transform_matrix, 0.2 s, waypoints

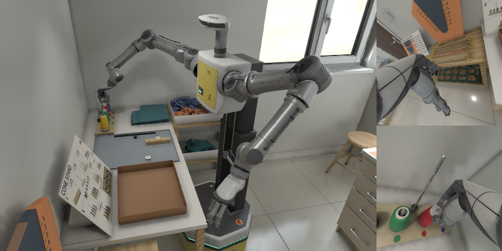R 590 -653 149, 5 5 -100, 74 -67 0, 16, tips 15 27 135, 16 71 136, 7 47 73, -11 45 65. L 378 617 214, 0 0 -100, -92 -40 0, 104, tips 9 10 133, 25 -112 135, 6 -113 135, -11 -113 131. Base. Camera 784 1188 948, -37 -79 -49, -91 42 2
right matrix: 0.673 0.738 0.048 0.590 0.736 -0.675 0.049 -0.653 0.069 0.002 -0.998 0.149; gripper: 0.016; thumb: 0.015 0.027 0.135; index: 0.016 0.071 0.136; middle: 0.007 0.047 0.073; ring: -0.011 0.045 0.065
left matrix: 0.398 -0.917 -0.001 0.378 -0.917 -0.398 -0.001 0.617 0.000 0.001 -1.000 0.214; gripper: 0.104; thumb: 0.009 0.010 0.133; index: 0.025 -0.112 0.135; middle: 0.006 -0.113 0.135; ring: -0.011 -0.113 0.131
base: 0.000 0.000 0.000

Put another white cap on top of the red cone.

right matrix: 0.674 0.738 0.048 0.590 0.736 -0.675 0.049 -0.653 0.069 0.002 -0.998 0.154; thumb: 0.015 0.027 0.134; index: 0.016 0.072 0.136; middle: 0.007 0.048 0.073
